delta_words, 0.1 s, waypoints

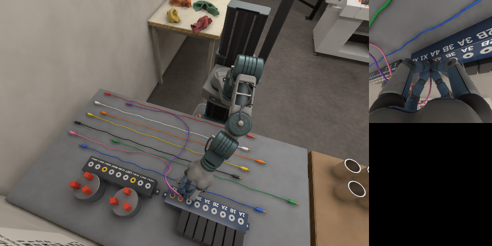R 23 726 172, -42 84 -34, -2 -38 -92, 8, tips 0 -14 157, 14 0 157, 0 13 156, -14 0 156. Base. Camera 806, 2 83 56, 100 -2 0

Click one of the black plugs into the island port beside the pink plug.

R right 20 up 20 away 10 tipaway 0 open 19t500490501i510500501m500510501r490500501 B500500500
